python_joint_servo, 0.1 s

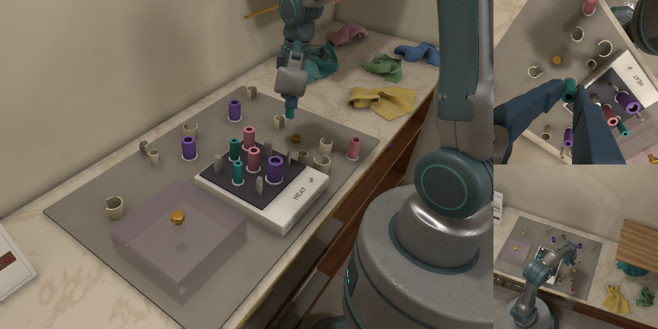R joints 37 16 115 0 48 -48, 397 -281 185, 0 0 -100, -18 98 0, 22. Torso joints 151. Camera 239 601 727, 23 -73 -65, -95 -31 1
arm.servo_j([0.654, 0.287, 2.014, -0.001, 0.834, -0.834])
arm.gripper.move(0.022)
torso.move(0.151)

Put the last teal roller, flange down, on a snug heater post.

arm.servo_j([0.576, 0.190, 2.126, 0.008, 0.830, -0.762])
arm.gripper.move(0.000)
